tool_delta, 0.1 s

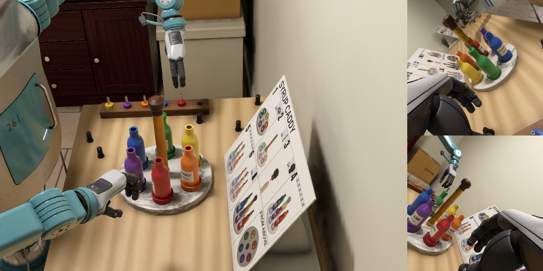R -194 833 790, 24 91 33, 55 -41 73, 30, tips 15 24 124, 24 69 125, 6 69 125. L -108 888 1331, 4 100 -4, -20 4 98, 45, tips 15 -17 124, 24 -77 125, 6 -78 125. Base. Camera 1026, -2 64 77, 100 4 0

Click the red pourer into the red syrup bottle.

R500500500t500500500i500499500m500499500 L493523528500499504501t500500500i500500500m500500500 B500500500
